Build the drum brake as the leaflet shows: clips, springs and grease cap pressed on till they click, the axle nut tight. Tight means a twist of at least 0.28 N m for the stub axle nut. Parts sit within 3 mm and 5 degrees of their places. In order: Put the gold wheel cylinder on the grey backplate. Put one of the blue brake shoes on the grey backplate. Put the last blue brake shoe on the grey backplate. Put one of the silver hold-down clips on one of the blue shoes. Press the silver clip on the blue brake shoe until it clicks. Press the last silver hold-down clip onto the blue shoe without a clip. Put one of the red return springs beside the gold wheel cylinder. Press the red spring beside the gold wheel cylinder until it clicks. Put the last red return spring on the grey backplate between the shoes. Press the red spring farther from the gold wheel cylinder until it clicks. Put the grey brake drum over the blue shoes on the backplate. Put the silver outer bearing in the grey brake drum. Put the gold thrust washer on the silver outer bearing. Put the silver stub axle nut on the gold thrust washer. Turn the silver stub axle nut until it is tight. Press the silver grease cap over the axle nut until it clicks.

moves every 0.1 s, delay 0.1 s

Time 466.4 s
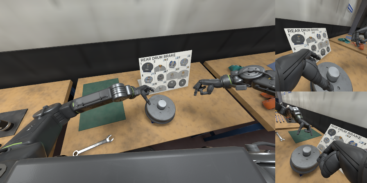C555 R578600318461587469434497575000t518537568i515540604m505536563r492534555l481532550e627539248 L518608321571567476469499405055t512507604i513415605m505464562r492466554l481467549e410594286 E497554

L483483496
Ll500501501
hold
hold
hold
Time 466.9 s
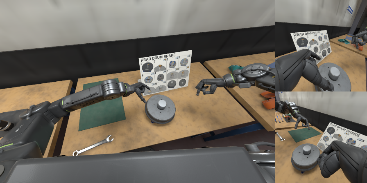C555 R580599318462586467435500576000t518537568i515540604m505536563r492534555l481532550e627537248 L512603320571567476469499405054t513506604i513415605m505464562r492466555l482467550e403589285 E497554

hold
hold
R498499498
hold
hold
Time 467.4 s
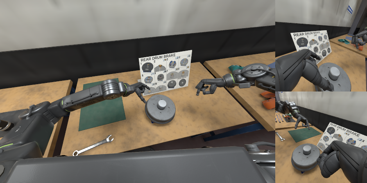C555 R580599318462586467435500576000t518537568i515540604m505536563r492534555l481532550e627537248 L512603320571567476469499405054t513506604i513415605m505464562r492466555l482468550e403589285 E497554

hold
hold
hold
hold
hold
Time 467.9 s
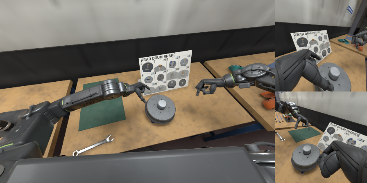C555 R580599318462586467435500576000t518537568i515540604m505536563r492534555l481532550e627537248 L512603320571567476469498405054t513506604i513415605m505464562r492466555l482468550e403589285 E497554

done
